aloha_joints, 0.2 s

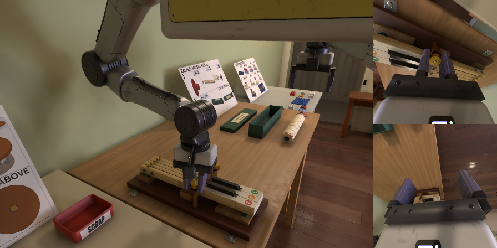R joints 48 3 -54 84 41 -110 57, 517 24 270, 0 0 -100, 0 -100 0, 94. L joints 19 52 -102 133 9 -80 -71, 88 198 90, 0 0 -100, -23 97 0, 24. Torso joints 517. Camera -351 -65 455, 78 51 -37, 54 -84 -1
[0.324, 0.910, -1.782, 2.328, 0.156, -1.393, -1.232, 0.25, 0.831, 0.055, -0.934, 1.464, 0.712, -1.914, 1.000, 1.00, 0.517]

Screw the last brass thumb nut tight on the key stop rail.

[0.442, 0.892, -1.919, 2.330, 0.165, -1.374, -1.625, 0.23, 0.831, 0.055, -0.934, 1.464, 0.712, -1.913, 1.000, 1.00, 0.518]
